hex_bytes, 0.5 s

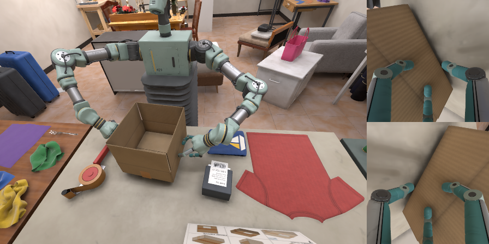R -350 677 544, 68 71 -17, 69 -70 -17, 64, tips 0 -40 147, 35 20 146, -34 20 146. L -37 678 468, -69 71 17, 69 71 -17, 65, tips 0 40 146, 35 -20 147, -35 -20 147. Base. Camera 1561, -5 71 70, 100 7 0

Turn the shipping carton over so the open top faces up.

7FC7BE84B8008008007D680080080080380D8018008008008018408438008008008358008008007F37FA80081180A7F8800800800
